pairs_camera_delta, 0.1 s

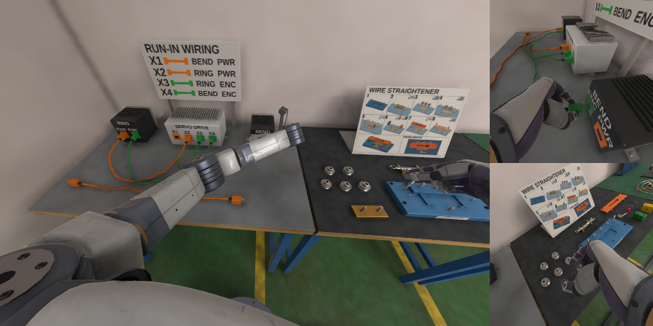R 430 27 418, -46 12 88, 86 -19 48, 23, tips 15 20 124, 15 73 125, 6 43 74, -10 40 66, -22 39 60. L 51 -84 754, -3 12 99, 100 -3 4, 3, tips 15 -35 123, 16 -61 124, 7 -45 62, -10 -43 56, -22 -41 51. Base. Head 17 46. Camera 540, 0 -70 -72

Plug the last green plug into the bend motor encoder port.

R: position x=+0 y=+0 z=+0 grip=-1 thumb thumb_x=+0 thumb_y=+0 thumb_z=+0 index index_x=+0 index_y=+0 index_z=+0 middle middle_x=+0 middle_y=+0 middle_z=+0 ring ring_x=+0 ring_y=+0 ring_z=+0 little little_x=+0 little_y=+0 little_z=+0 | L: position x=+0 y=-3 z=+3 rotation rx=-0.2 ry=+0.0 rz=+0.0 grip=-3 thumb thumb_x=+5 thumb_y=-33 thumb_z=-17 index index_x=+6 index_y=+32 index_z=-16 middle middle_x=+0 middle_y=+0 middle_z=+0 ring ring_x=+0 ring_y=+0 ring_z=+0 little little_x=+0 little_y=+0 little_z=+0 | base forward=+0 left=+0 turn_left=+0.0
